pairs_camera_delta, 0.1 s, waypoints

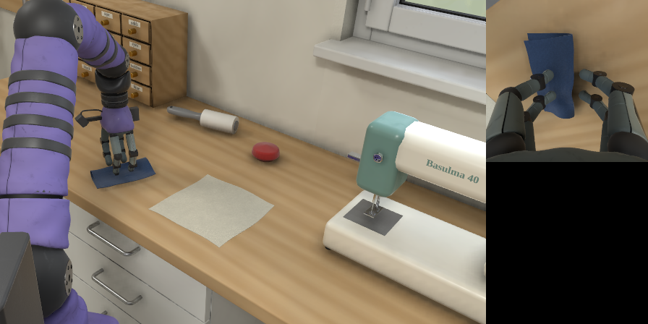R -295 3 1224, -3 90 44, -51 -39 77, 36, tips 18 -26 147, 18 26 147, -18 27 146, -18 -26 147. Camera 645, 7 -87 -49

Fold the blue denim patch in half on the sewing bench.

position x=-2 y=+6 z=+4 grip=+1 thumb thumb_x=+0 thumb_y=-1 thumb_z=+0 index index_x=+0 index_y=+1 index_z=+0 middle middle_x=+0 middle_y=+1 middle_z=+0 ring ring_x=+0 ring_y=+0 ring_z=+0
